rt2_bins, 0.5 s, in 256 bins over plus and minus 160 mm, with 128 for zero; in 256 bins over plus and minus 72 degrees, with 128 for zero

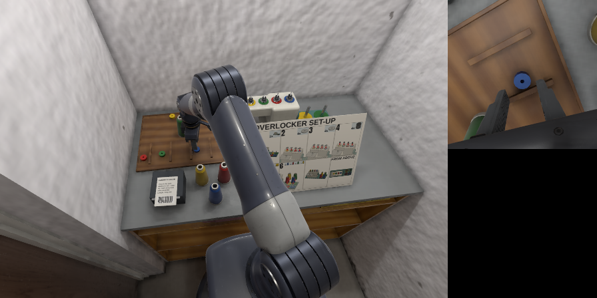R 602 192 68, 0 0 -100, -99 17 0, 40. Base. Head -7 54. Camera 15 146 817, 58 -8 -81, -13 -99 0

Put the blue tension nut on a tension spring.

0 127 128 121 128 128 128 162 128 128 128 128 128
